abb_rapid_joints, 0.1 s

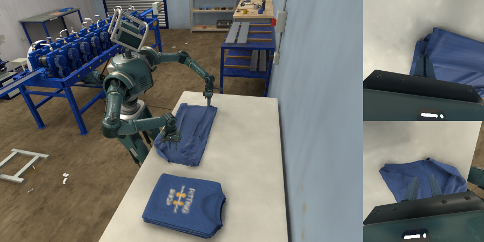R joints 66 72 -84 116 -102 78 -47, 370 -315 899, -2 3 -100, -100 -4 2, 28. L joints 69 54 -94 85 -91 63 29, 478 290 830, 0 -18 -98, -1 -98 18, 3. Torso joints 445. Base. Camera 751 -1270 1817, -25 77 -58, 96 26 -7
T_ROB_R: MoveAbsJ [65.9,71.7,-84.3,116.2,-102.2,77.6,-46.8], vmax, fine, tool0;
T_ROB_R: g_MoveTo 28.4;
T_ROB_L: MoveAbsJ [69.3,53.5,-94.1,84.9,-91.4,63.0,29.1], vmax, fine, tool0;
T_ROB_L: g_MoveTo 2.9;
Set_torso [444.6];
Set_base [0.0,0.0,0.0];

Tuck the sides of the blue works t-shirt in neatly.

T_ROB_R: MoveAbsJ [65.0,71.9,-85.1,122.3,-104.3,79.9,-43.3], vmax, fine, tool0;
T_ROB_R: g_MoveTo 30.4;
T_ROB_L: g_MoveTo 0.2;
